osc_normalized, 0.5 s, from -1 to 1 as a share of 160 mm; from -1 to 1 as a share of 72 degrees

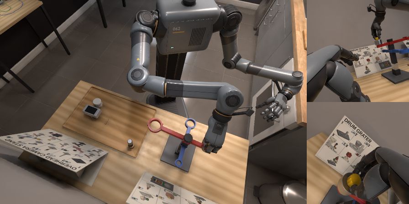R 646 -22 318, 0 -2 -100, 87 -50 1, 20, tips 15 28 123, 25 67 125, 6 63 123, -13 42 56. L 494 354 208, 15 -73 -67, -68 41 -60, 96, tips 17 13 122, 29 -106 123, 6 -107 125, -18 -107 121. Base. Camera 795 -291 976, -50 9 -86, 16 99 1

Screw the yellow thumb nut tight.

[-0.002, -0.001, 0.000, 0.002, -0.003, -0.028, 0.90, -0.002, -0.053, 0.026, 0.000, 0.026, 0.010, 0.000, 0.017, 0.006, -0.001, 0.006, -0.003, 0.000, 0.000, 0.000, 0.000, 0.000, 0.000, -1.00, 0.000, 0.000, 0.000, 0.000, 0.000, 0.000, 0.000, 0.000, 0.000, 0.000, 0.000, 0.000, 0.000, 0.000, 0.000]
